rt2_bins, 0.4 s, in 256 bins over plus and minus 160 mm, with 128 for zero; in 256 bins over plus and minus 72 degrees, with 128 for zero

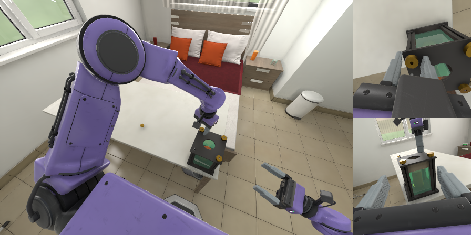R 356 -228 189, 28 96 4, 96 -28 0, 94. L 478 44 190, 0 0 -100, -42 -91 0, 39. Base. Camera 120 30 692, 58 25 -77, 40 -92 0

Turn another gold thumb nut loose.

0 128 128 128 128 128 128 0 128 128 128 128 128 128 158 128 128 128
